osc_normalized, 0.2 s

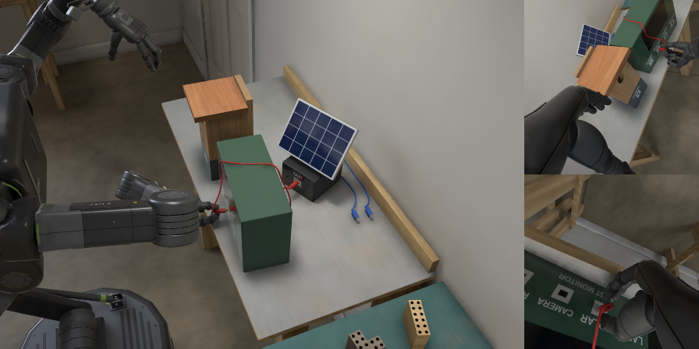R 457 -36 50, 99 -14 -4, -3 9 -100, 22, tips 15 30 124, 23 60 124, 7 72 126, -10 40 66, -22 39 60. L 330 295 330, -6 8 -99, -86 51 9, 96, tips 15 12 123, 21 -106 124, 4 -106 125, -13 -107 122, -28 -104 102. Base. Camera 336 -896 1049, 20 68 -71, 96 -28 0

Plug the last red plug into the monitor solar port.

[-0.025, -0.004, -0.008, 0.017, 0.005, 0.099, 0.56, 0.000, 0.000, 0.000, 0.001, 0.006, 0.000, -0.001, -0.025, -0.002, 0.000, 0.000, 0.000, 0.000, 0.000, 0.000, 0.000, 0.000, 0.000, 0.000, 0.000, 0.000, -1.00, 0.000, 0.000, 0.000, 0.000, 0.000, 0.000, 0.000, 0.000, 0.000, 0.000, 0.000, 0.000, 0.000, 0.000, 0.000, 0.000, 0.000, 0.000]
